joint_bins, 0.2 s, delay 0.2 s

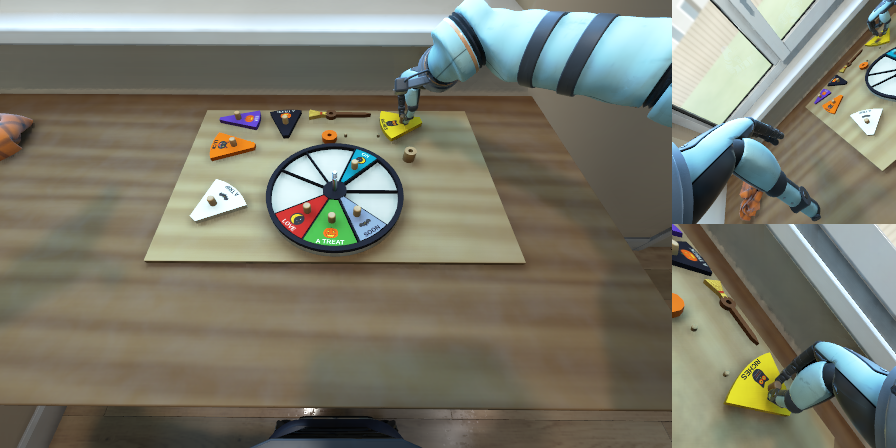R joints 116 51 -94 73 -115 57 -150, 746 -134 814, 1 0 -100, 98 18 1, 2, tips 13 28 104, 14 49 105, 5 37 56. L joints 17 103 50 114 138 -116 76, 454 365 1041, 0 0 -100, -100 0 0, 81, tips 13 10 103, 18 -89 104, 3 -90 105. Torso joints 83. Base. Head 0 35. Camera 269 1 1154, 54 0 -84, 0 -100 0

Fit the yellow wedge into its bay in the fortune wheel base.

135 127 128 130 129 135 129 2 128 128 128 128 128 128 128 128 128 128 128 128 128 128 128 128 255 128 128 128 128 128 128 128 128 128 128 128 128 128 128 128
